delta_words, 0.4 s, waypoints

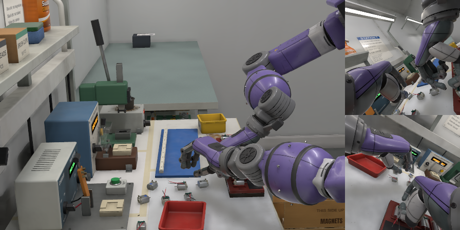R 134 537 1228, -5 99 -13, -99 -3 12, 0, tips 17 36 106, 18 59 108, 6 44 74, -10 40 66. L 43 486 1191, -45 73 51, 44 68 -59, 10, tips 15 -34 124, 21 -59 126, 4 -59 125, -12 -60 122. Base. Camera 570, -1 28 96, 100 3 0

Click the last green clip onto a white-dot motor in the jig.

R right 1 down 2 tipaway 0 open 2t500498502i500500500m500500500r500500500 L right 0 tipaway 0 open 1t500500500i500500500m500500500 B500500500
